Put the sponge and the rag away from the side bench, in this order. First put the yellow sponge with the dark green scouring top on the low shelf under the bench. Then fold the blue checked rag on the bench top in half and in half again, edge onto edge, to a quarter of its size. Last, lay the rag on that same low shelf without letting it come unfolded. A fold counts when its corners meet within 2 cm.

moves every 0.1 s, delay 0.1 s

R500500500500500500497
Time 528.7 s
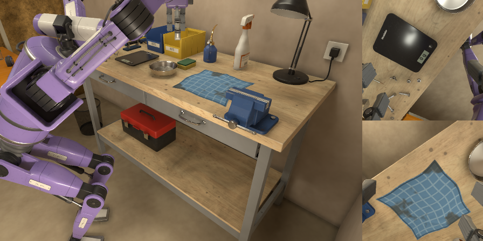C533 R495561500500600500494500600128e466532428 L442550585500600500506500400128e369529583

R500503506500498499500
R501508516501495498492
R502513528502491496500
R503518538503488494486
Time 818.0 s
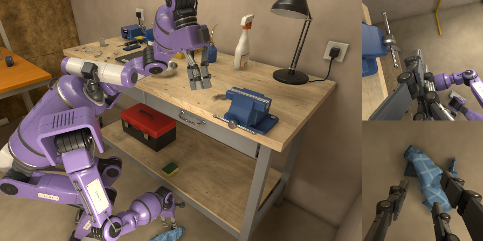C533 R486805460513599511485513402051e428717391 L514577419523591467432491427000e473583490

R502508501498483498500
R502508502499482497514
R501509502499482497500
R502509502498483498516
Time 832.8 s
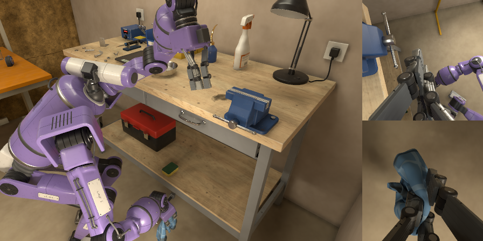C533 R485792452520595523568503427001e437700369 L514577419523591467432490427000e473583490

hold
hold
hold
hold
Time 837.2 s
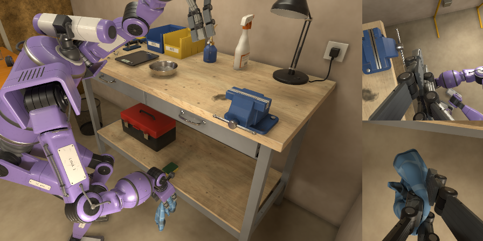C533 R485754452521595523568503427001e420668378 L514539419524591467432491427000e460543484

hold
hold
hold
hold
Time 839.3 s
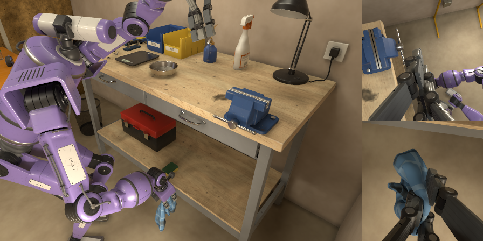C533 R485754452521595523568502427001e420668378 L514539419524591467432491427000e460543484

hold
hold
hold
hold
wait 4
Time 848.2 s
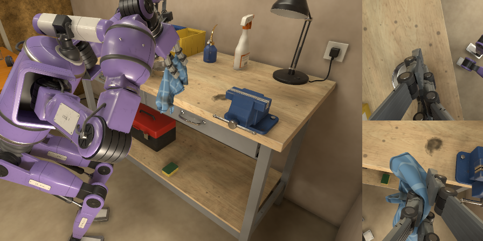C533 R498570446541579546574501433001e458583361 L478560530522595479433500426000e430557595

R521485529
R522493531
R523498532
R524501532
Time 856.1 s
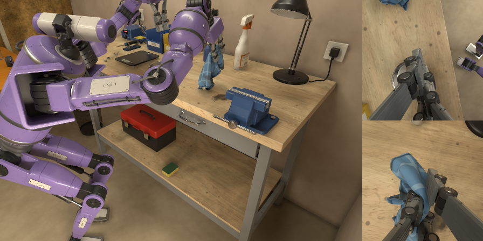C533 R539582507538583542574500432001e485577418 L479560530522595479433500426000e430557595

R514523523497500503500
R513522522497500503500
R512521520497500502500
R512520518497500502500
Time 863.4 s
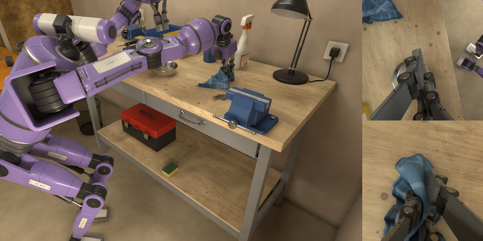C533 R556612534525593528574500433009e470571474 L478560530522595479433499426000e430557595

R500500500500500500540
R500500500500500500540
R500500500500500500538
hold
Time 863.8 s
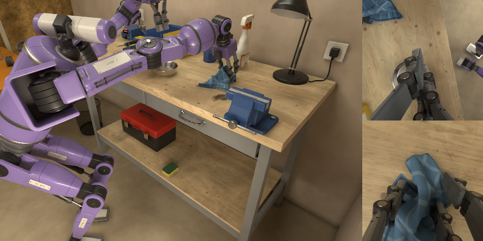C533 R556612534525593528574500433059e470571474 L478560530522595479433499426000e430557595

hold
hold
hold
R500494500e507502488
R499488499501500499500e514503476
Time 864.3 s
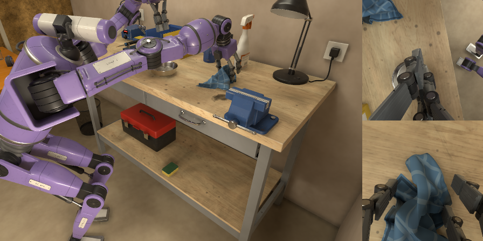C533 R556612534525593528574500433079e470571474 L478560530522595479433499426000e430557595

R498482496502500499500e514501471
R496478494502500499500
R495474493502500498500
R495474493503500498500
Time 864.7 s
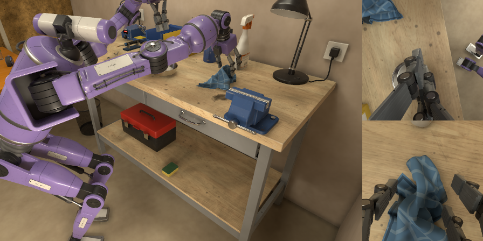C533 R556605533527592529574500432079e476571463 L479560530522595479433499426000e430557595

R496474489503500498500
R497474485503500498500
R498473480504499497500
R499474475505499497500
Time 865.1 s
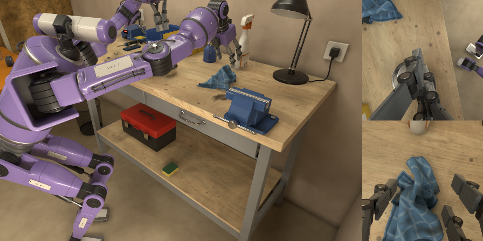C533 R554593528531589533573500432079e480569452 L479560530522595479433499426000e430557595

R499475472505500497500
R499475472504500497500
R500478477503500497500
R500484483503500498500
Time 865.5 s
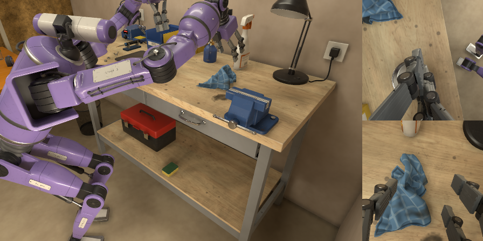C533 R553581517536585539574500432079e483568435 L479560530522595479433499426000e430557595

R500492491
hold
hold
hold
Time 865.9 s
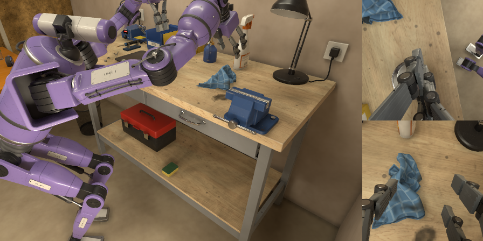C533 R553577512537583541574500432079e483567430 L479560530522595479433499426000e430557595

hold
hold
hold
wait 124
R494507501497500502496
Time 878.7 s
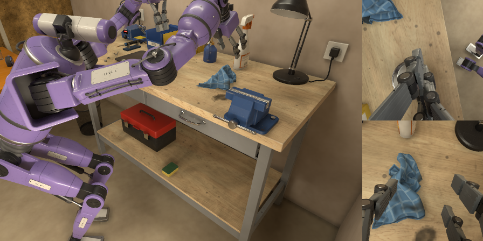C533 R553577512537583541574500432079e483567430 L479560530522595479433499426000e430557595

R487515502494500506489
R481522504491501509500
R477527504488502511483
R475530504487501512500
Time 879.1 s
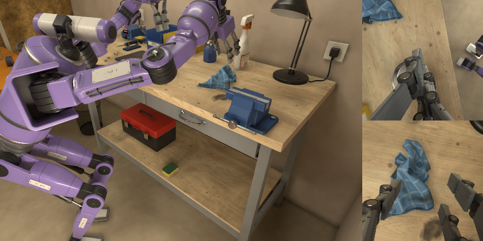C533 R547585513529590532573501432065e483567433 L478560530522595479433499426000e430557595

R475529504487501512492
R475529504487502512500
R474529504488502512492
R476530504489501511500
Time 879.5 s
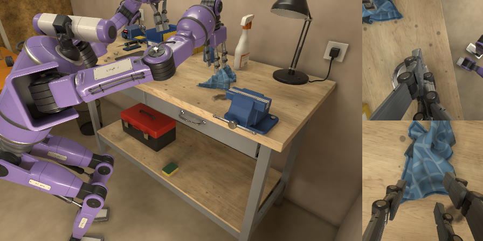C533 R535598515512598513571500430051e482569443 L478560530522595479433499426000e430557595

R480530503490501509500e498503518
R487528502493500506500e498500507
R494524500497500503500
R498519499
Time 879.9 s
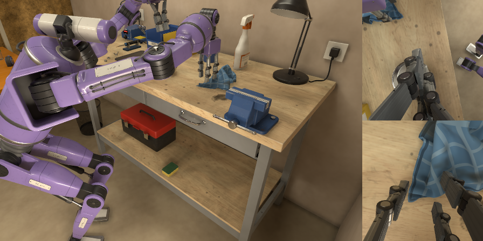C533 R528610516501600500570499429046e481571449 L479560530522595479433499426000e431558595

R500516500
R501510500
R500507500
hold
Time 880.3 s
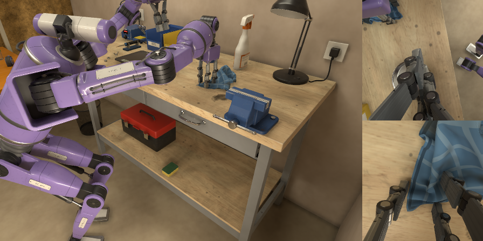C533 R528617516500600500570500429046e482574448 L479560530522595479433499426000e430557595

R500501500
hold
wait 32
R500501500499500500500
R499502500497500498500
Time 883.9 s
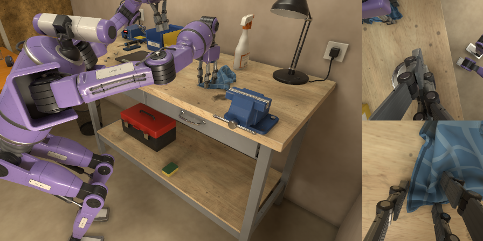C533 R528617516500600500570500429046e482575447 L478560530522595479433499426000e430557595

R499503501497500497500
R500502500498500498500
R500502500
R500503500
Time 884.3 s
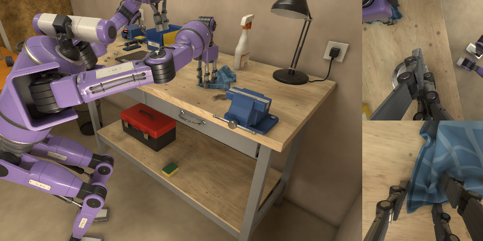C533 R528617516504600496570495429046e482574448 L478560530522595479433499426000e430557595

R500503500500500500490
R500504500500500500490
R500504500500500501490
hold
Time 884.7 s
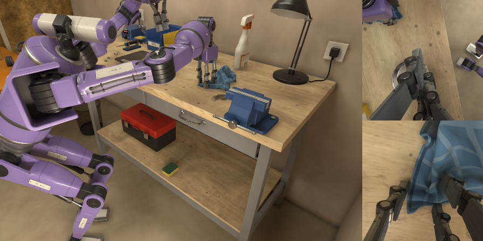C533 R527617516504600496570494429046e482574448 L478560530522595479433499426000e430557595

hold
R500504500500500501490
R500505500500500501490
R500504501500500501490
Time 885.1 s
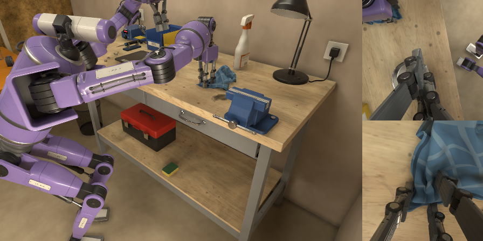C533 R528617516504600496570494429027e482574448 L478560530522595479433499426000e430557595

R499504501500500501490
R499504501500500501490
R500504500500500501491
R500504500500499501494
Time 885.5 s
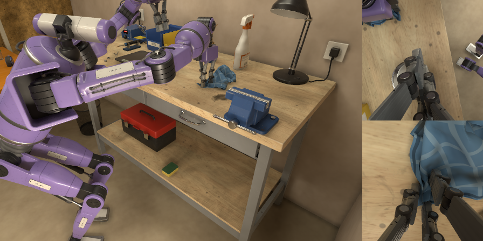C533 R528618516505600496570494429008e482574448 L478560530522595479433499426000e430557595

hold
hold
R500504501
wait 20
R499505501
hold
R500504501
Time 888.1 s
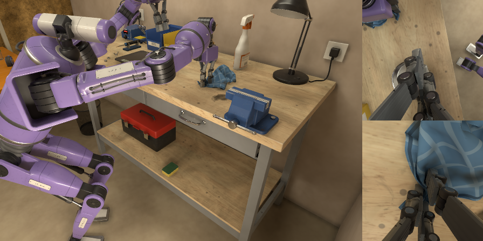C533 R528618516505600496570494429001e482575448 L478560530522595479433500426000e430557595

hold
hold
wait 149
R498501499502500501500 L507502506501504499500
R496497498503500501500 L513504511503508498510
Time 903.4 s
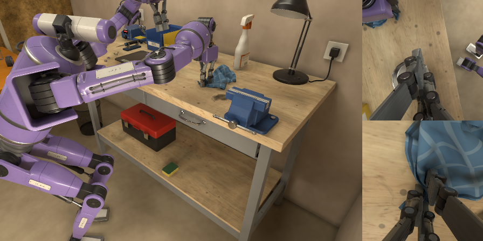C533 R528618516505600496570494429001e482575448 L479560530523595479432500427000e430557595

R495492496505500501500 L519507516504512498509
R493488495506500500500 L522508519504516498512
R490489491506500498500 L524508521504517497500
R487492489506500496500 L525509521505517496516
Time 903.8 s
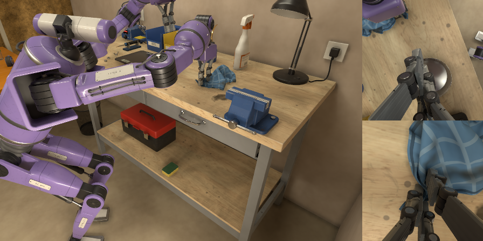C533 R525614514505600504570499429001e483574441 L487563537521596479418505443000e431560596

R487494487507500495500 L525509521505517496500e499501501
R486494486507500495500 L525508520505517497509e498497500
R485494486506500496500 L524508519505517497500
R485494487506500496500 L526510516505517497505
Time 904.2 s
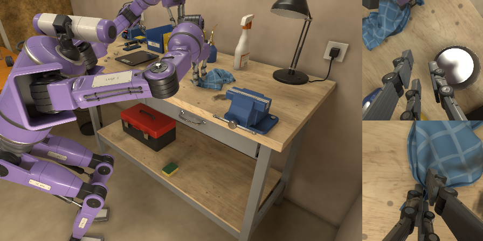C533 R518611508514598514570500429001e485576425 L498567547520596480407512467021e432561596

R486495487506500495500 L527511513505517497500
R487495487506500495500 L528512510505517497504
R489496488505500497500 L528512506505517497500
R491497492503500498500 L529514502505517497505e516500489
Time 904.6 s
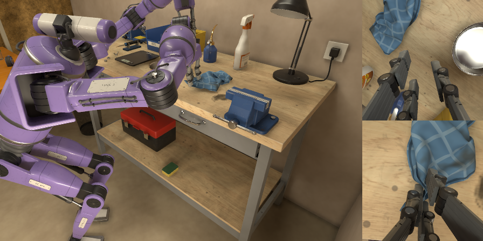C533 R512609502521595523570501429001e484577411 L510571552518597482402517493029e438563593

R495498496501499499500 L531515497505517498500e518500486
R499500499 L531515494505517498505e522501483
L532517490505517498500e523502481
L533518488505517499504
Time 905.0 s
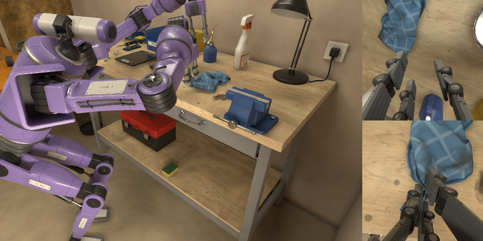C533 R511608501523594525571502429001e483578407 L524578551516597484404519521039e446563587

L533518487505517499500
L532517486505516498503
L527514489504514498500
L520510492504510499500
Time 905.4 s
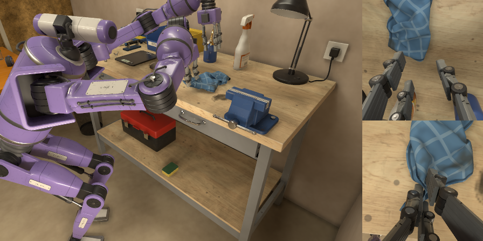C533 R511608501523594525571502429001e483578407 L538586545512598487413517546046e457565576

L510504495502505499500
L503501497
hold
L500500500
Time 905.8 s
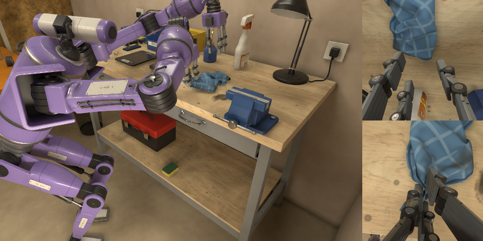C533 R511608501523594525571502429001e483578407 L542588544512599488416516552046e462565571

hold
R500499500 L500499500500500500504
R502495500501500499500 L496499502499496500500
R504491500502500499500 L492498503497492500511
R507486500502500498500 L488498505496488501500
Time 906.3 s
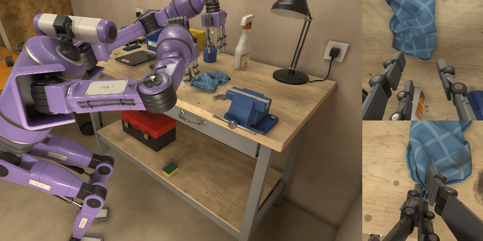C533 R511607501523594526571502429001e483578407 L540588544513598488414517548046e461565572

R508482500502500498500 L485498506495484502518
R509480500503500498500 L484498507494483502500
R509480500503501497500 L484497507493483502508e483501519
R508481500503500497500 L484498507494483502500e483500518
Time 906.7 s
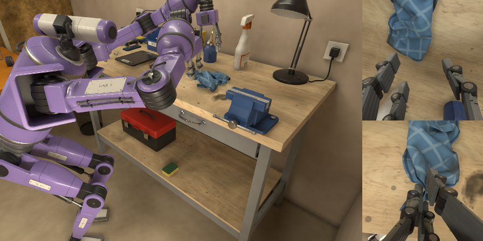C533 R515599501526592529571503429001e482575407 L534587547515597483405519525066e456567579

R508481501503500497500 L484497507494483502507e483502517
R509481500502500498500 L485498507494483502500e483502516
R510479501502500497500 L485498507494483502508
R510478502503500497500 L484497507494484502500
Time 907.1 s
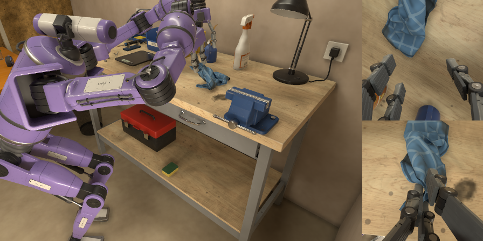C533 R519590501529590533571502429001e482572407 L527586550518596479402517497079e448567587

R511476502504500497500 L484497507494484502508
R512476502504500497500 L484497507494483502500
R512476502503500497500 L484498507494483502507
R511475502503500496500 L484498507494484502500
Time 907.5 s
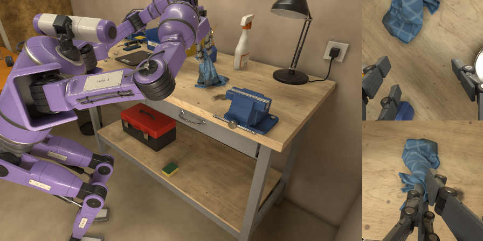C533 R524580502533587538571503430001e481568408 L520585553521595475406514470093e439568593

R511475503503501496500 L485497507493484502508
R511475503503501497500 L484497507494483502500
R511475503503500497500 L484497507494483502508
R512475502504500496500 L484497507494483502500
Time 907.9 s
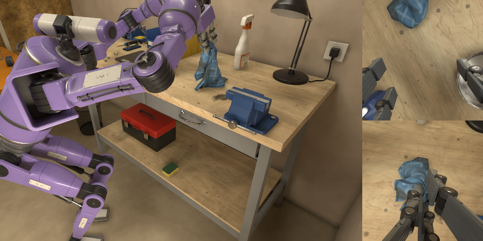C533 R529569503537583541571503429001e481564411 L513583556526593473417507445107e430568599

R512475502504500496500 L485498506494484501505
R511476502503500497500 L488498505495487501500
R510476503503500497500 L491498505496491501500
R509480503503500497500 L495499503498495501500
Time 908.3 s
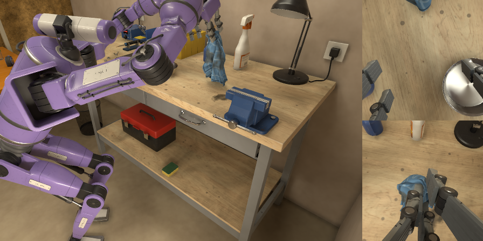C533 R534558504541579545571503430001e480559414 L507582559531591472431501428115e420567603

R507485502502500498500
R504492500
R502498500
hold
